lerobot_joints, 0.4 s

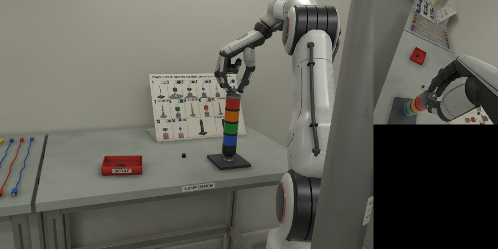R joints 42 29 57 -1 116 -128, 585 -297 276, 0 -1 -100, 64 77 0, 20, tips 21 46 176, 34 87 178, 9 86 178, -14 57 94, -30 56 85. Torso joints 389. Camera -215 487 461, 77 -57 -28, -58 -81 4
{"j1.pos": 42.2, "j2.pos": 28.9, "j3.pos": 56.9, "j4.pos": -1.4, "j5.pos": 115.6, "j6.pos": -128.0, "grip.pos": 14, "thumb_x.pos": 21.1, "thumb_y.pos": 45.9, "thumb_z.pos": 176.5, "index_x.pos": 33.9, "index_y.pos": 87.1, "index_z.pos": 178.5, "middle_x.pos": 8.8, "middle_y.pos": 86.5, "middle_z.pos": 177.7, "ring_x.pos": -14.0, "ring_y.pos": 57.2, "ring_z.pos": 94.5, "little_x.pos": -30.3, "little_y.pos": 55.6, "little_z.pos": 85.0, "t1.pos": 388.9}

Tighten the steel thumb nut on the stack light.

{"j1.pos": 41.8, "j2.pos": 14.5, "j3.pos": 77.4, "j4.pos": 9.8, "j5.pos": 84.1, "j6.pos": -91.6, "grip.pos": 1, "thumb_x.pos": 22.2, "thumb_y.pos": 58.8, "thumb_z.pos": 172.5, "index_x.pos": 32.5, "index_y.pos": 78.9, "index_z.pos": 176.1, "middle_x.pos": 8.8, "middle_y.pos": 81.9, "middle_z.pos": 175.4, "ring_x.pos": -13.9, "ring_y.pos": 57.1, "ring_z.pos": 90.5, "little_x.pos": -29.4, "little_y.pos": 56.6, "little_z.pos": 80.6, "t1.pos": 388.9}
